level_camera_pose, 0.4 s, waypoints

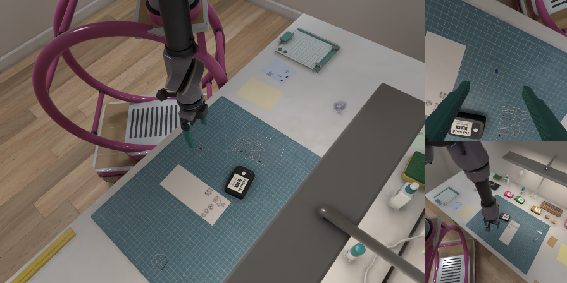R -107 745 507, 0 100 0, 39 0 92, 80. Camera 857, -7 84 53, 100 8 0
R473686377500600500539500592080

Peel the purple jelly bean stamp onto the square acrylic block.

hold
